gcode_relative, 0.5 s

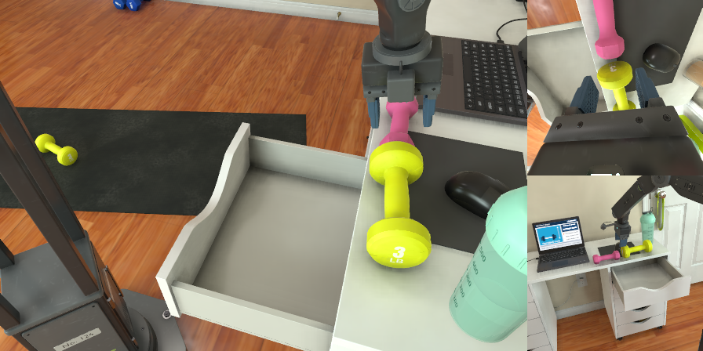R 579 -226 240, 21 -8 -97, 73 -65 21, 60. Camera 192 -555 596, 31 63 -72, 89 -46 -2

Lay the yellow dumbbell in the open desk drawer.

G91 G1 X-22.4 Y-23.9 Z-1.2 A0.6 B1.6 C1.4 S59.7
